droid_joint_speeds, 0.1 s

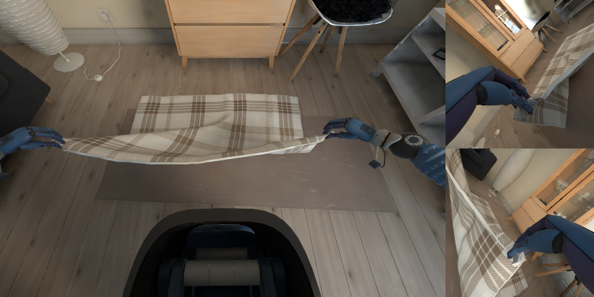R joints -6 73 10 115 129 -23 -72, 613 -468 386, 33 33 -88, 63 62 47, 6, tips 16 31 145, 15 52 143, 5 52 142, -11 45 137. L joints 8 42 38 100 101 -66 -61, 580 683 392, 37 -26 -89, -73 51 -45, 8, tips 13 -22 145, 23 -45 143, 5 -46 143, -11 -44 138. Torso joints 24. Camera 275 -1 982, 42 -1 -91, -1 -100 0

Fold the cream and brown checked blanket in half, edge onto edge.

[-0.01, -0.09, 0.44, 0.15, 0.09, -0.20, 0.20, 1.00, 0.000, 0.000, 0.000, 0.000, 0.000, 0.000, 0.000, 0.000, 0.000, 0.000, 0.000, 0.000, 0.08, 0.15, 0.22, 0.08, 0.20, -0.09, 0.25, 1.00, 0.000, 0.000, 0.000, 0.000, 0.000, 0.000, 0.000, 0.000, 0.000, 0.000, 0.000, 0.000, 0.003]
